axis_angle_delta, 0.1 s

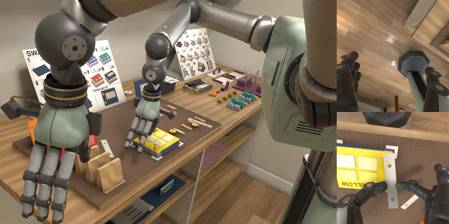R 452 -98 81, -1 -1 -100, 28 96 -1, 14, tips 0 -19 129, 23 84 142, 0 12 130, -23 89 140. L 494 404 269, 0 0 -100, 0 -100 0, 126, tips 0 76 145, 23 -74 147, 0 -74 147, -23 -74 147. Base. Camera 307 786 610, 9 -90 -43, -98 -16 14

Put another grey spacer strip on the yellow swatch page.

right position: -0.2 -1.3 -0.9; rotation: -0.07 0.03 -1.00 10.0; gripper: 0.0; thumb: 0.0 0.7 -0.3; index: 0.0 -0.5 0.3; middle: 0.0 -0.9 -0.5; ring: 0.0 0.0 0.0
left position: 0.0 0.0 0.0; rotation: 0.47 0.88 0.03 0.1
base: 0.0 0.0 0.0
